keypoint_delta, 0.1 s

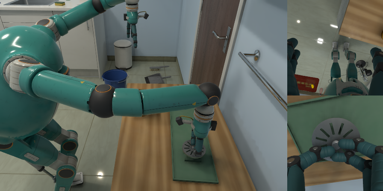R 192 584 519, 0 100 0, 18 0 98, 0, tips 0 -9 129, 12 13 131, -12 1 127. L -53 391 1086, 0 100 0, 22 0 -98, 126, tips 0 75 145, 12 -74 147, -12 -74 147. Base. Camera 1439, 1 57 82, 100 -1 0

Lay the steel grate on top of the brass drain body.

R500488500500500500500500500t500513491i500487494m500496498 L500500500 B500500500
